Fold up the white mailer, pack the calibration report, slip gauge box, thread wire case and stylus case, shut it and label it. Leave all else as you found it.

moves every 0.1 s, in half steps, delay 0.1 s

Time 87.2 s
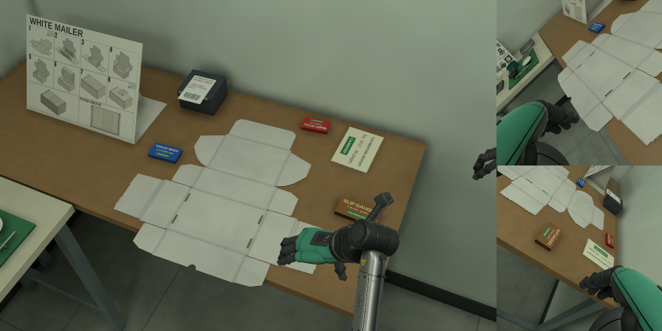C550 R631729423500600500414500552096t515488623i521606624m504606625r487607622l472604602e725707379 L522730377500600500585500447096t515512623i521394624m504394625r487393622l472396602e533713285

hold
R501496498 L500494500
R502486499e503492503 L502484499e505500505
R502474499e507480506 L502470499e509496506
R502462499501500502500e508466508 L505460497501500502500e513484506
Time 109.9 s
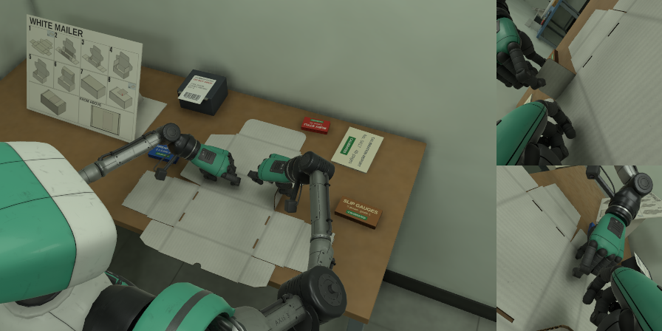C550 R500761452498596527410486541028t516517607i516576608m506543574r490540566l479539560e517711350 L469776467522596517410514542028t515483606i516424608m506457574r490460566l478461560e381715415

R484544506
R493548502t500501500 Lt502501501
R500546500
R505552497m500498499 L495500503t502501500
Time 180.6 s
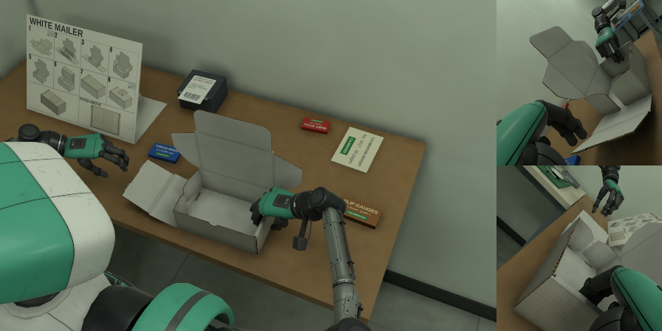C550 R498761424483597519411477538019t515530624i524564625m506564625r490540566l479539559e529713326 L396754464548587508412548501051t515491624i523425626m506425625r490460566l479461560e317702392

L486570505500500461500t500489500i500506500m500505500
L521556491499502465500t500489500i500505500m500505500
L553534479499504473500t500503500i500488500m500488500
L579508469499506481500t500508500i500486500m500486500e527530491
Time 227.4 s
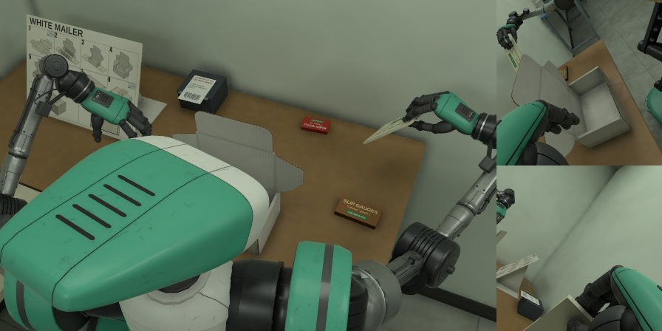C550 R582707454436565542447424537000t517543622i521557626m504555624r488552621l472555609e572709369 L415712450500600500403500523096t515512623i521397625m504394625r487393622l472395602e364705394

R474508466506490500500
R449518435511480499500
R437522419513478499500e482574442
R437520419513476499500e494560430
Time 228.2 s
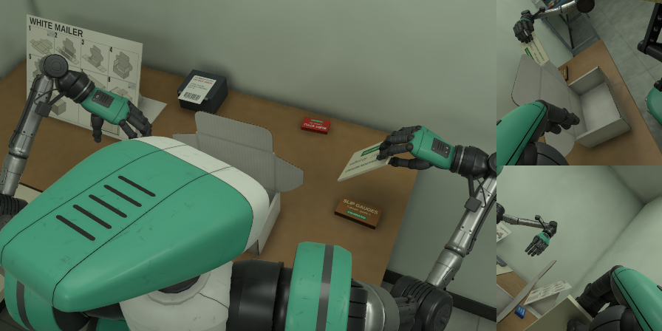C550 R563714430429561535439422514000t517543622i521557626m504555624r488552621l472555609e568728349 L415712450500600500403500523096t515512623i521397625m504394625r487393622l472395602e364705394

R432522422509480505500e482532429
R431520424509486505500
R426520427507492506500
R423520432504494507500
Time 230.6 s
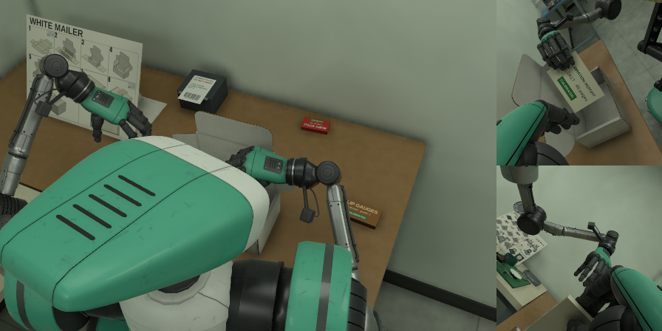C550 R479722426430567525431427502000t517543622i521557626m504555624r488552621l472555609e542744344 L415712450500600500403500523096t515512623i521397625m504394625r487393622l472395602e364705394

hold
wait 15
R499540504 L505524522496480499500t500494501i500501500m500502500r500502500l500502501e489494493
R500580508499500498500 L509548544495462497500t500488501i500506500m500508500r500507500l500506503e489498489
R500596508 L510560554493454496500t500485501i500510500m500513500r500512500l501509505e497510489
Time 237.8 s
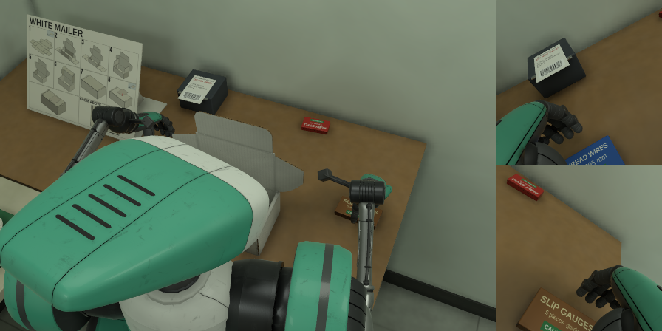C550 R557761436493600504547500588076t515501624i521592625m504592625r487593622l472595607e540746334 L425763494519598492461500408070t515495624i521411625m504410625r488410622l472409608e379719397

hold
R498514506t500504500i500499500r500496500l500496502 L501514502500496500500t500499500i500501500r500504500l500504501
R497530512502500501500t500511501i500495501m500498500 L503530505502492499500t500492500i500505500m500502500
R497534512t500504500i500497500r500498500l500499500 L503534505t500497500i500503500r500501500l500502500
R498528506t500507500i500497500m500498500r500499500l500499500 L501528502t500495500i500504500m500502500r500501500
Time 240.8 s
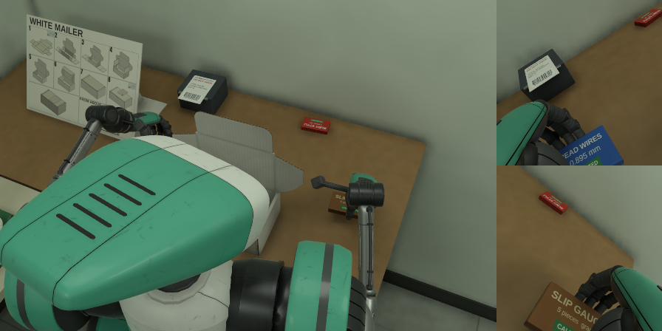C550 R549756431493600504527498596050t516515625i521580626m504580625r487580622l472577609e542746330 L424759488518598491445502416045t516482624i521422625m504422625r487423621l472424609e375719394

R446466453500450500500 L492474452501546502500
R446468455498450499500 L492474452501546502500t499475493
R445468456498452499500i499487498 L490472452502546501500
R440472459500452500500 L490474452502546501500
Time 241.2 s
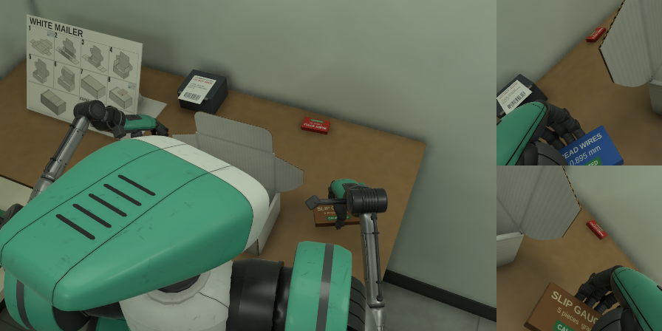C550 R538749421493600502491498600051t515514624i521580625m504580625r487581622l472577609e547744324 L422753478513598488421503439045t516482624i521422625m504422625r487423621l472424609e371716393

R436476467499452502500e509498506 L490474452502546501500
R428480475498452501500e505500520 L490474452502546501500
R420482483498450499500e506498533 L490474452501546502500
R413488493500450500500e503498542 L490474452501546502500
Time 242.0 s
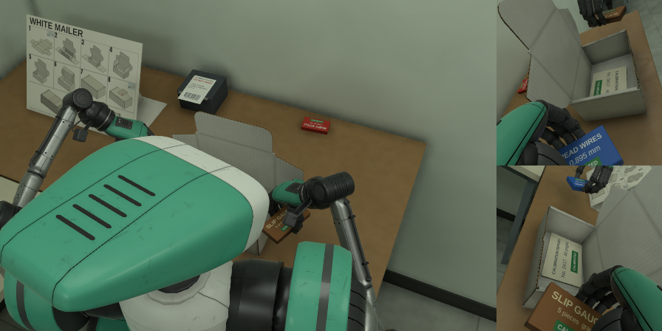C550 R506743414495600497428499569051t515515624i520580625m504580625r487580622l472577609e549743336 L418743460504599487400503496045t516482624i521422625m504422625r487423621l472424609e367712392

R409498530499468502500
R408498542502476501500
R408496550502482501500e461484577
R408496556501486502500e480470582
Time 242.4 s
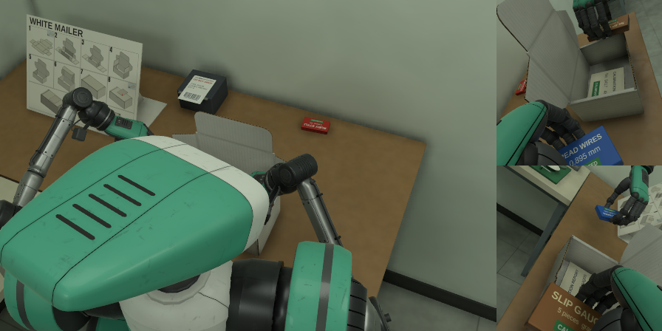C550 R484743421497600496413499549051t515515624i520580625m504580625r487580622l472577609e541741355 L418743460503599486400503496045t515482624i521423625m504422625r487423621l473424609e367712392

R412498559501490502500e498454584
R420504559501492502500e503448582
R431516556502494501500e504448569
R457546544502496501500e506466539
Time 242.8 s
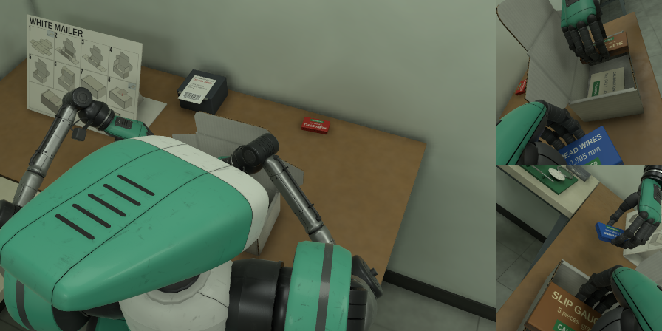C550 R468743431497600495409499542051t515514624i520580625m504580625r487580622l472577609e540733369 L418743460503599486400503496045t515482624i521423625m504422625r487423621l473424609e367712392

R485572533e503494505
R500588516 L501500498
R503586505
R502572501 Lt499476494r501503500l499501500
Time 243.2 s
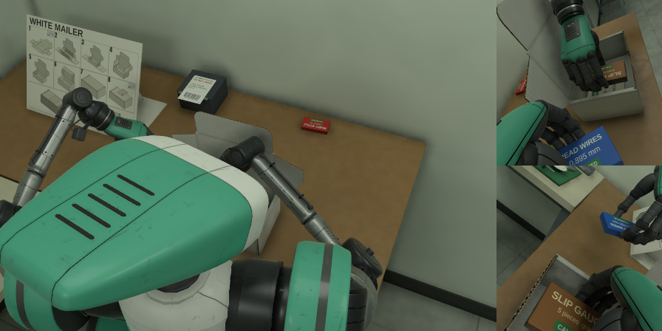C550 R462756439498600495408500539051t515514624i520580625m504580625r487580622l472577609e540730373 L418743460503599486400503496045t515482624i521423625m504422625r487423621l473424609e367712392

R500552500t500517497i500490499m501495499r501497500
R500526500t500506500i500497500m500498500r500499500
Rt500499500i500501500m500501500r500501500l500501500
Rt500499500i500502500m500502500r500502500l500502500
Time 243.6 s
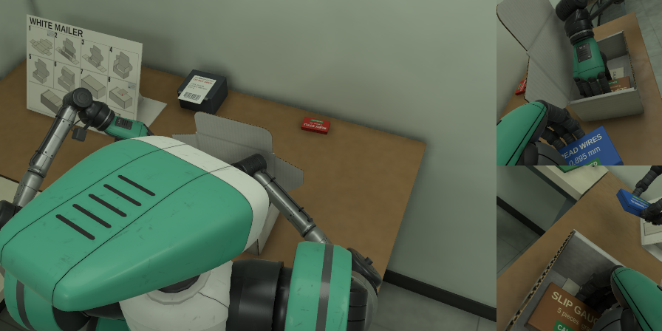C550 R462768439497600496408499540052t515514624i520580625m504580625r487581622l472577609e540733369 L418743460503599486400503496045t515482624i521423625m504422625r488422622l472424609e367712392

R500500500t500499500i500502500m500502500r500502500l500503500
R500500500t500498500i500502500m500503500r500503500l500503500
Rt500494500i500505500m500506500r500505500l500507500
Rt500495500i500504500m500507500r500503500l500508500 Lt500476494l501502500
Rt500498500i500502500m500507500r500502500
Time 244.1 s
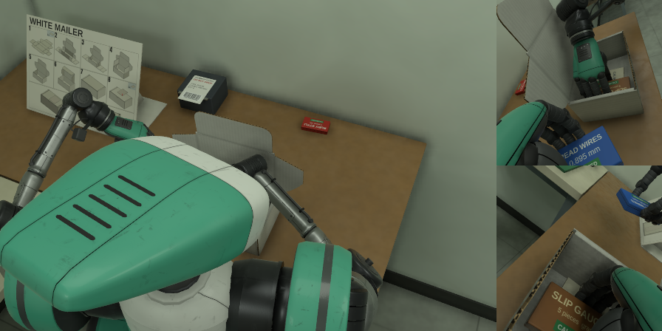C550 R463768439497600496408499540059t515510625i520584625m504583625r487585622l472583609e540733369 L418743460503599486400503496045t515482624i521423625m504422625r488422622l472424609e367712392

hold
R500496500
R500474500
R500448500
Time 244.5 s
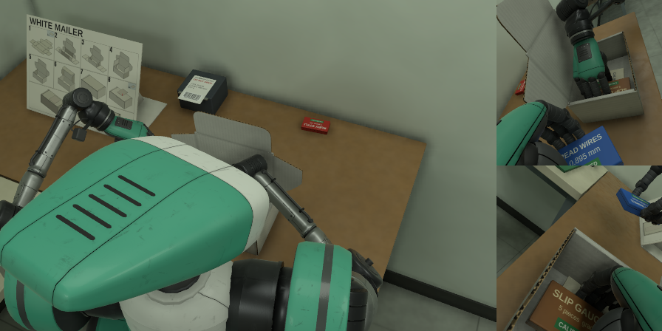C550 R463768439497600496408499540065t515507625i520586625m504589625r487586622l472588609e540733369 L418743460503599486400503496045t515482624i521423625m504422625r488422622l473424609e367712392

R498434499
R498438499m500499500
R500460500m500497500
Rm500496500
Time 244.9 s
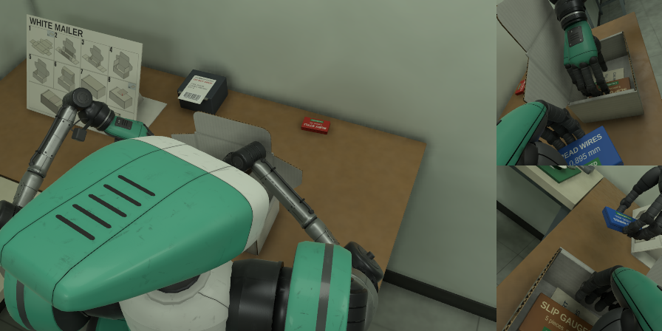C550 R462756439497600496408499540065t515508625i520586625m504590625r487587622l472588609e540730372 L418743460503599486400503496045t515482624i521423625m504422625r488422622l473424609e367712392

R500498500
hold
R501494498
R508460486 Lt501476494l499502500
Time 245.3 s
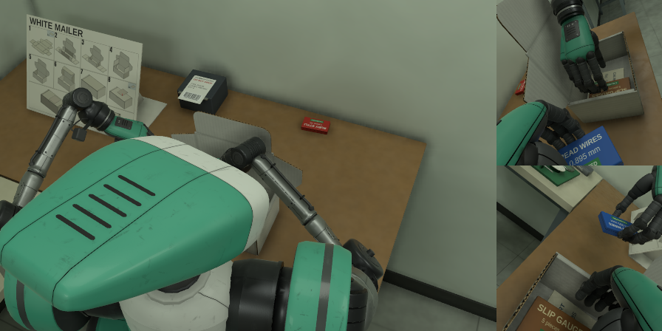C550 R463754439497600496408499540064t515508625i520586625m504586625r487587622l472588609e540730373 L418743460503599486400503496045t515482624i521423625m504422625r488422622l473424609e367712392

R520428470t500499500i501501500m500501500r500501500l500501500
R543436456500504500500
R566464447500508500500 L506498493502502501500
R581486439498510499500 L529498462502508501500e486500484
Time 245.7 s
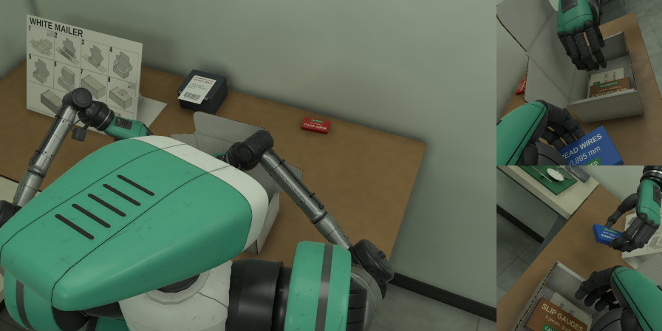C550 R469743432497600497409498542065t515507625i521587625m504587625r487587622l472589609e545729372 L418743460503599486400503496045t515482624i521423625m504423625r488423622l472425609e367712392

R587494438498510499500 L551500427501514502500
R588488443498512499500 L564500409499518502500
R585478452498516499500 L565500410500518500500
R577462467498520499500 L571500420501518498500
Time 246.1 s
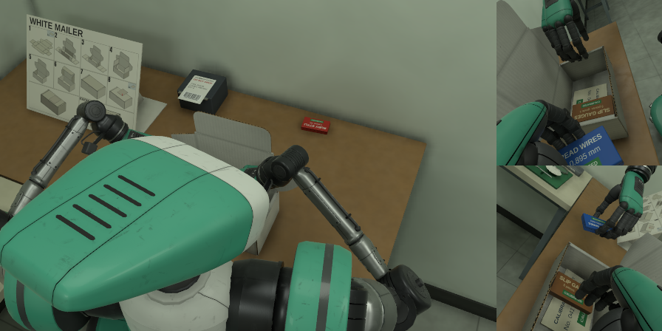C550 R487740420496600497413498550065t515507625i521587625m504587625r487587622l472589609e560730358 L429743445501599487400502507045t515482624i521423625m504423625r488423622l472425609e364713388

R571446482499524498500 L578500432500518500500
R565428497499528498500 L588500449500520500500
R560416508499532498500 L597500462500520500500
R558412515499534498500 L604500474500518500500
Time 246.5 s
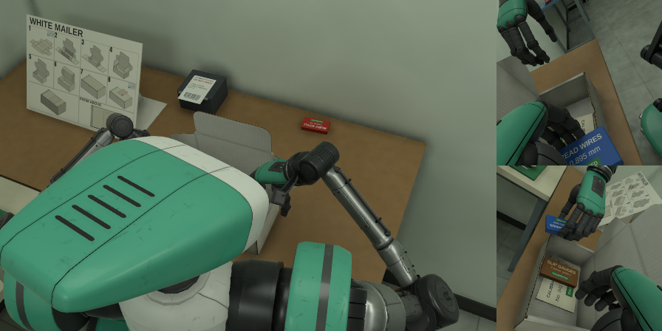C550 R501727417496600498424499565065t515507625i521587625m504587625r487587622l472589609e570725351 L446743431499599488402502521045t516482624i521423625m504423625r488423622l472425609e367717388

R556416521499534498500 L608500483502518501500
R555430535501534498500 L607502487502516501500
R551448549501536498500 L600510489502516499500
R548470567501536498500 L574538501501510498500
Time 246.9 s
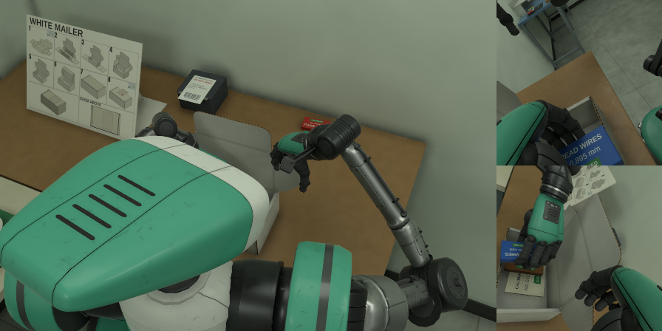C550 R513711423497600498443500582065t515507625i521587625m504587625r487587622l472589609e574718357 L469744428496599489406501533045t516482624i521423625m504423625r488423622l472425609e383722397

R545486580501538498500 L544568512501506498500
R542500592501538498500 L517588513
R542506598501538498500 L504592507
R542510600501540498500 L499576504m501507498l501502500
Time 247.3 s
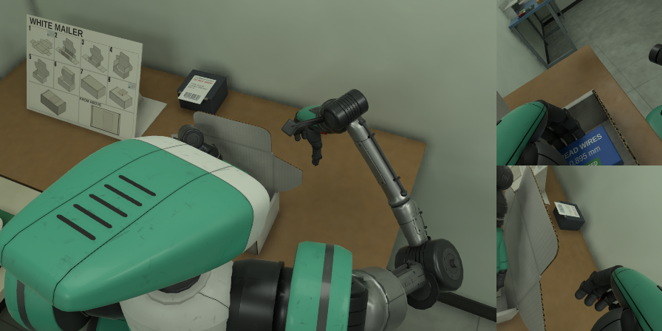C550 R523709440497600498468501595065t515507625i521587625m504587625r487587622l472589609e573713364 L478759429496599489407501538045t516482624i521423625m504423625r488423622l472425609e393725399

R542510600503540497500 L499556502t500481496i500510498m500506498l501501500
R544510601503538497500 L499530502t500494500i500503500m500502500r500501500
R544512601503538497500 Lt500501500i500499500m500499500r500499500l499499500
R542512600503540497500 Lt500501500i500498500m500498500r500498500l499498500
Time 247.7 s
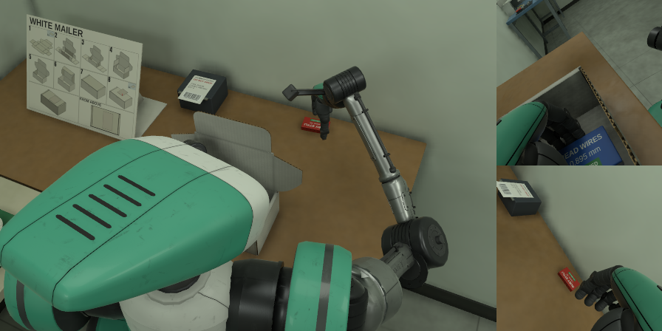C550 R533711462498600498496502600065t515507625i521587625m504587625r487587622l472589609e567709373 L478769429497599489407501538047t516484625i521422625m504422625r488423622l473425609e394728396

R541510602503540497500 Lt500501500i500498500m500498500r500498500l499497500
R541510602503540497500 Lt500502500i500498500m500498500r500497500l500497500
R539510593503536497500 Lt500506500i500495500m500495500r500495500l500494500
R524508558503522497500 Lt500505500i500496500m500496500r500496500l501495500
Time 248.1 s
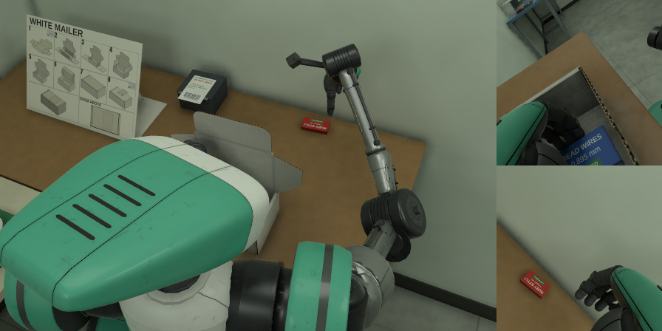C550 R541713483499600499525502597065t515507625i521587625m504587625r487587622l472589609e559702385 L477769429497599489407501538051t516486625i521419625m504420625r488419622l472421609e394728396

R509504521 L501492498i500499500m500499500r500498500l501496500
L499456498t499502500l500497500
L499416498
L496400491t499500500
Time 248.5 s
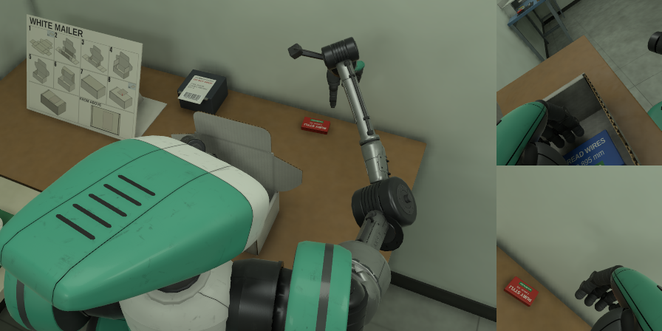C550 R544713488500600500531500595065t515507625i521587625m504587625r487587622l472589609e554698389 L477763429497599489407501537058t515490625i521417625m504417625r488417622l473415609e393728396

L489402487t500497500i500503500m500503500r500503500l500504500
L470412494500498500500t500491500i500508500m500508500r500508500l500510500
L451424506502496501500t500499500i500501500m500501500r500506500l500506500
L431438517502494501500t500492499i500504499m500502499r500506500l500504500
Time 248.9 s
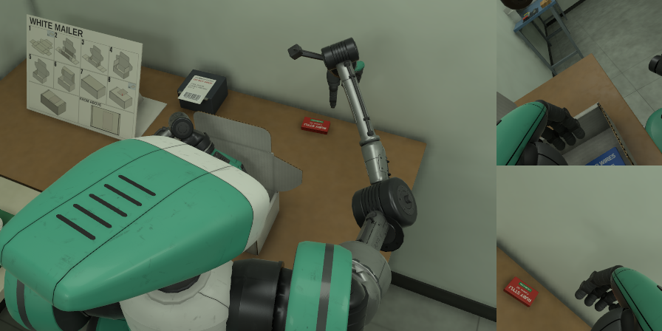C550 R544714488500600500531500595065t515507625i521587625m504587625r487587622l472589609e554698388 L473743428497599490407501536048t515485625i521422626m504422625r488422622l473422609e390723400

L421444524502494501500t500499500i500503500m500502500r500502500l500503500
L416448527504494499500t500496500i500505500m500505500r500504500l500504500
L416448529504494499500t500496500i500504500
L416448529504494501500i500504500m500504500
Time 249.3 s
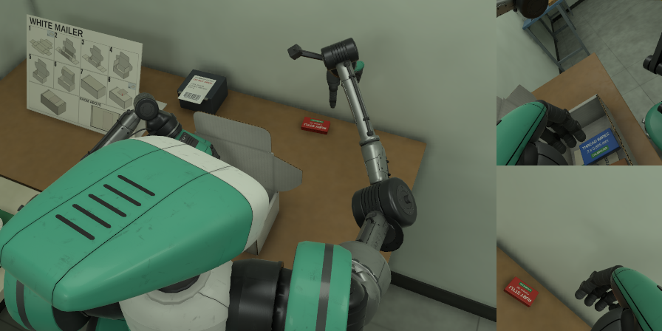C550 R544714488500600500531500595065t515507625i521587625m504587625r487587622l472589609e554698388 L456731434499600493405501532041t515482624i521426625m504425625r488426622l473426609e380717399

L416448529504492501500t500492499i500504500m500502500
L416448527504492499500t500499500i500501500
L416448527502494499500t500494499i500503500m500502500
L416448529502494501500t500502500i500499500m500501500e453448490
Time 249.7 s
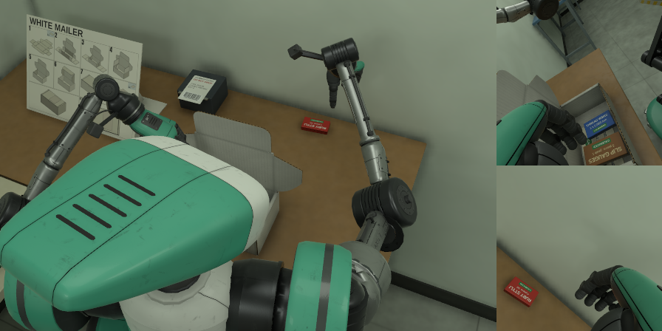C550 R544714488500600500531500595065t515507625i521587625m504587625r487587622l472589609e555698388 L438720440500600496404501527033t515476624i521429625m504428625r488428622l473426609e370711397

L418448530504492501500e453444490
L416448529506492500500t500503501e464452488
L422452527504494499500e468454487
L450468516e477464492
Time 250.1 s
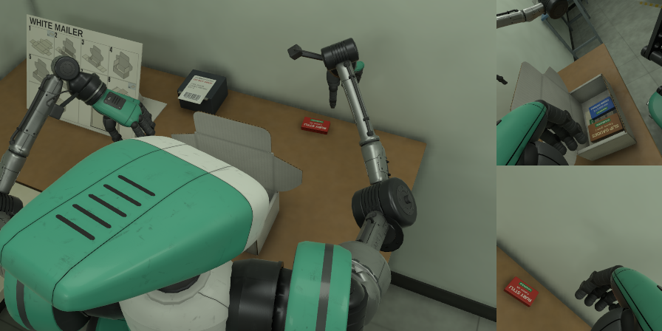C550 R544713488500600500531500595065t515507625i521587625m504587625r487587622l472589609e555699388 L421709447500600500402500522034t515477624i521429625m504429625r488428622l473426609e361701394

hold
hold
hold
hold
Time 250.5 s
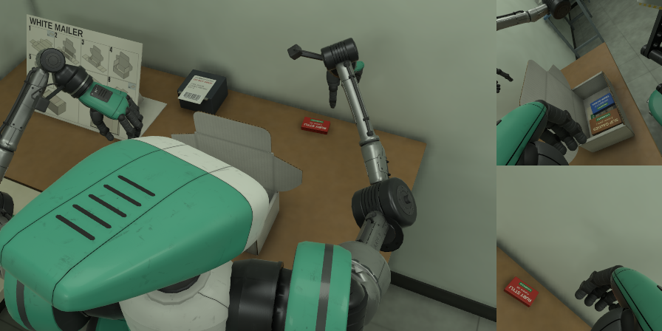C550 R544714488500600500531500595065t515507625i521587625m504587625r487587622l472589609e555699388 L416706448500600500402500521034t515477625i521429625m504429625r488428622l473426609e359696393

hold
R498498499e507492498
Re519478497
Re526470495
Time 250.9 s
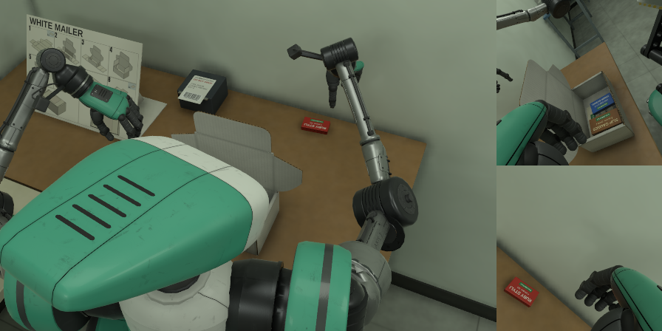C550 R543713488500600500531500595065t515507625i521587625m504587625r487587622l472589609e555698388 L416706448500600500402500521034t515477625i521429625m504429625r488428622l473426609e359696393

Re529466493
R502498501e527464493
Re524462494
Re518468494
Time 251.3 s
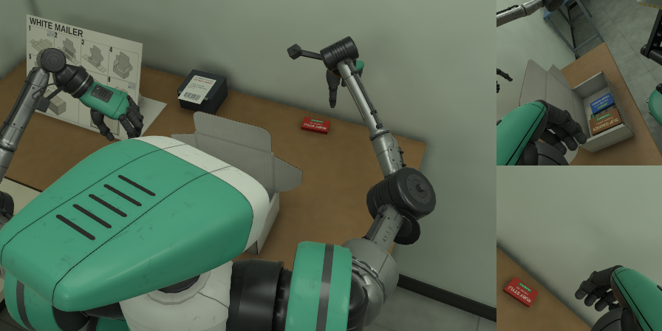C550 R543714488500600500531500595065t515507625i521587625m504587625r487587622l472589609e561691387 L417706448500600500402500521034t515477625i521429625m504429625r488428622l473426609e359696393

hold
hold
R501500498
hold
hold
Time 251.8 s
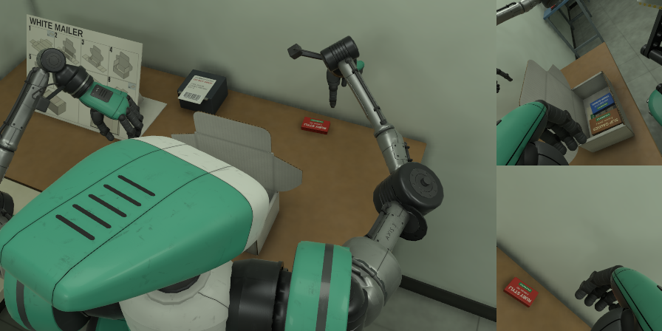C550 R544713488500600500531500595065t515507625i521587625m504587625r487587622l472589609e563687386 L417706448500600500402500521034t515477625i521429625m504429625r488428622l473426609e359696393

R500500500 L500500500
R500508500e499514502 L500508500e501512502
R500522500e497534503 L500520500e505528505
R500538500e496556507 L499534502e505546505
R499544502e496564507 L501542502e504552507
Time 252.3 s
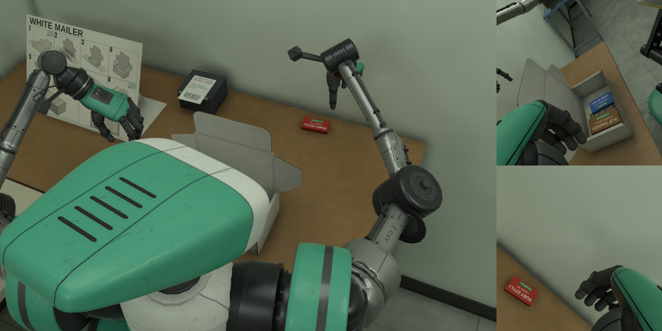C550 R544716488500600500531500595065t515507625i521587625m504587625r487587622l472589609e563690387 L416708448500600500402500521034t515477625i521429625m504429625r488428622l473426609e359699393

R499554502e496570507 L502552501e501556504
R499550502e498564508 L500550500e499552504
R500546500500500500500e500562508 L498548499e499550504
R499544498e500560508 L498542499e500550506
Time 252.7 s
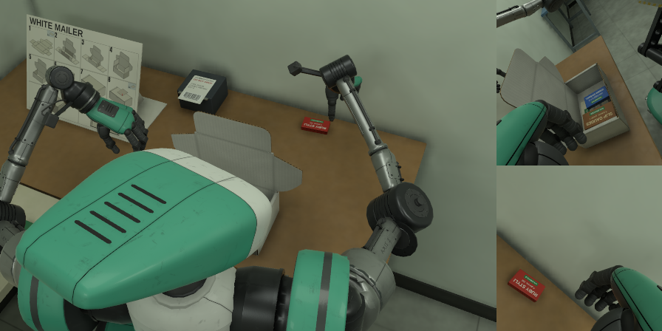C550 R544727489500600500531500595065t515507625i521587625m504587625r487587622l472589609e562704388 L417719448500600500402500521034t515477625i521429625m504429625r488428622l473426609e359710394

R500540500e502556509 L500538500498500501500e500546506
R500540500e502554509 L502540501e500544508
R500540500498500499500e502554509 L500540500e498546506
R500540500e501556511 L500540500e497548503
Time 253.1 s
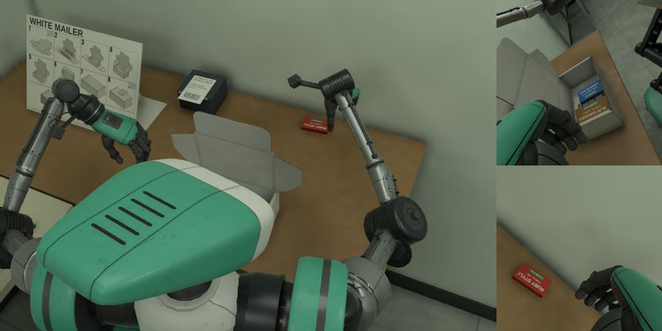C550 R544736489500600500531500595065t515507625i521587625m504587625r487587622l472589609e563717389 L417728448499600499402500521034t515477625i521429625m504429625r488428622l473426609e359721395

R500540500e501558511 L500540500e497548505
R498542499e504560509 L500542500e497550505
R500542500e504562509 L501544498e497552505
R500542500e501564511 L501544498e497552505
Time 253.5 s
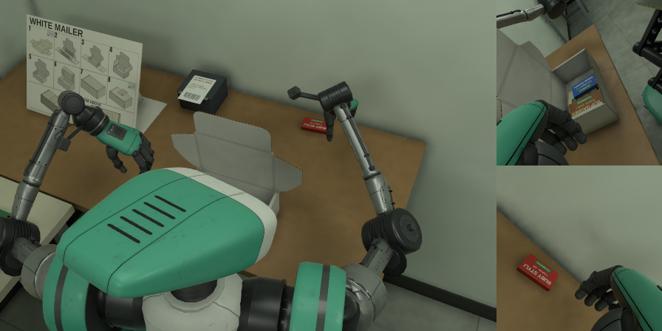C550 R543745489500600499531501595065t515507625i521587625m504587625r487587622l472589609e563729391 L417737449500600499402500521034t515477625i521429625m504429625r488428622l473426609e359731396

R500540500e501562511 L500540500e498550506
R499538498e501560511 L498536499e498548508
R499534498e501560513 L499536498e498548508
R501530498e500560515 L501532498e497550510
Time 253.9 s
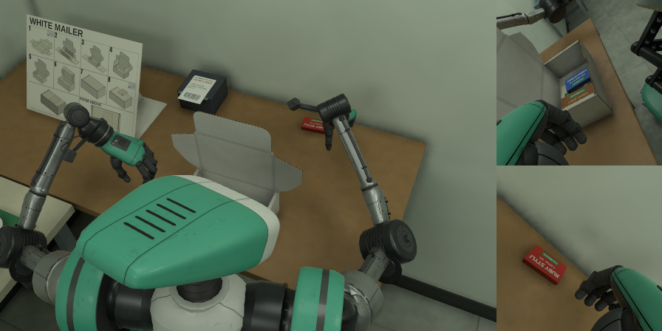C550 R543754489500600499531501595065t515507625i521587625m504587625r487587622l472589609e564743394 L416746449500600499402500521034t515477625i521429625m504429625r488428622l473426609e358742398

R500520500502500501500e497554518 L501522498502500499500e499544512
Re494538513 L501510498e500528508
R501496498 Le501510502
L499498498
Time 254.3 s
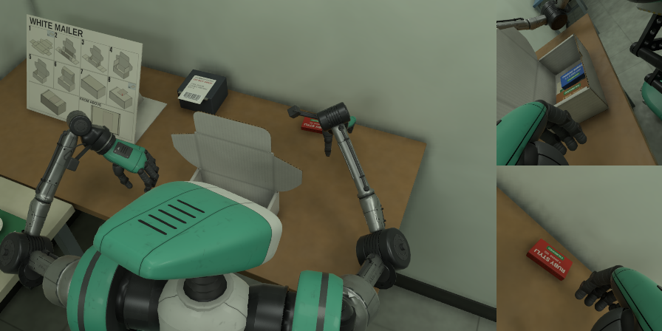C550 R544759489500600500531500595065t515507625i521587625m504587625r487587622l472589609e563754397 L417751448500600500402500521034t515477625i521429625m504429625r488428622l473426609e358750400

hold
hold
hold
R490508537501500502500t500504500i500496500m500496500r500496500l500497500
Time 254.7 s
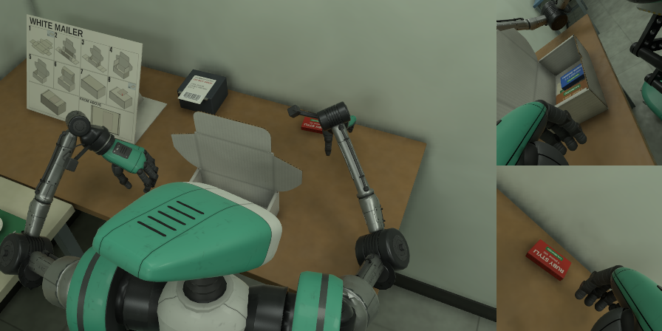C550 R544758488500600500531500595065t515507625i521587625m504587625r487587622l472589609e563754397 L416751448500600500402500521034t515477625i521429625m504429625r488428622l473426609e358750400

R479512571502500507500t500506500i499497500m500498500l500496500
R475514586502500507500t500501500m500498500r500499500l500500499
R475516586502500507500t500503500i500498500m500498500r500499500l500499500
R477514587504500507500t501512499i500493500m500495500
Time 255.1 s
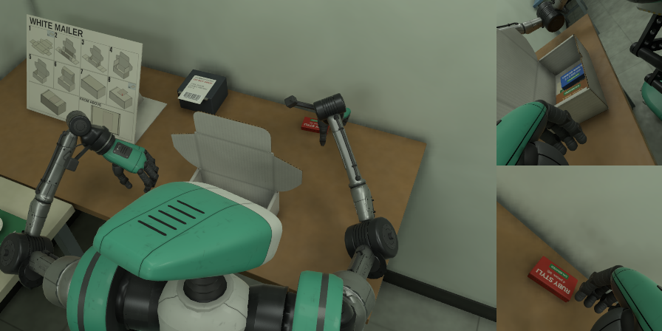C550 R540760500496600500531501595058t515511625i521584625m504584625r487584622l472586609e556749403 L416751448500600500402500521034t515477625i521429625m504429625r488428622l473426609e358750400

R478512581505502505500t500503500i500498500m500499500l500499500
R486508552503502503500t500497500i500501500
hold
Rt500496500
